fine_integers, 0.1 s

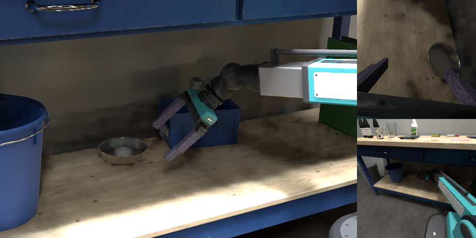R 447 -671 357, 58 -37 -72, -18 -93 33, 128. Camera 1148 672 981, -46 -82 -35, -88 48 2
44728,-67125,35746,26094,-930,9050,12800

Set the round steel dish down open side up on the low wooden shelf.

done
